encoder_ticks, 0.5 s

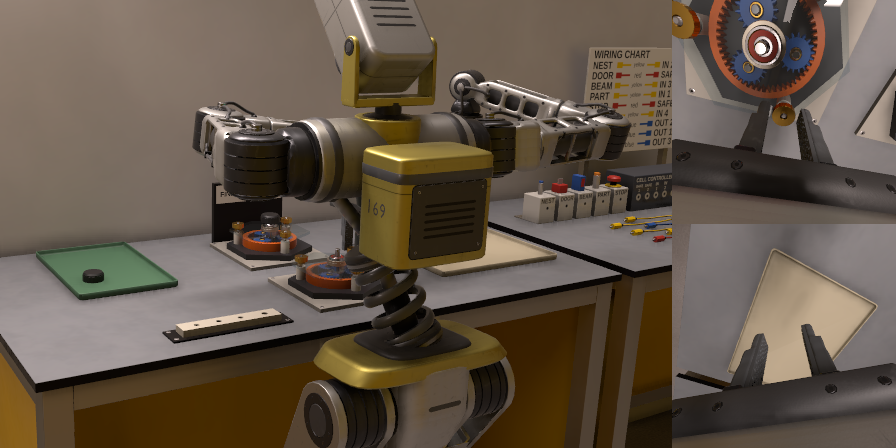R joints 84 90 -69 120 -82 103 -97, 318 -394 1022, 0 0 -100, 79 61 0, 40. L joints 90 -11 -96 86 91 -85 9, 326 -139 920, 0 1 -100, 100 5 0, 32. Torso joints 404. Base. Camera -1112 825 1409, 82 -52 -25, -53 -85 4
3006,3074,1261,3416,1110,3222,945,40,3075,1924,959,3022,3081,1085,2153,32,404,0,0,2048

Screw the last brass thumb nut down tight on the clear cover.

3007,3074,1262,3415,1111,3224,945,40,3078,1925,957,3022,3087,1090,2871,32,403,0,0,2048
